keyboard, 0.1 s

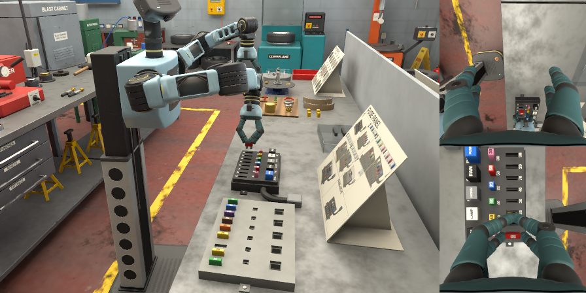R 105 506 1207, -9 90 -43, -98 -1 19, 0, tips 19 -3 129, 19 6 131, -19 19 130, -19 -19 130. L 116 345 1555, 0 100 0, 98 0 -19, 112, tips 19 66 131, 19 -66 131, -19 -66 131, -19 66 131. Base. Camera 1473, 0 40 92, 100 1 0

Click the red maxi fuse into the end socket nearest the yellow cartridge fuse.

R> f4
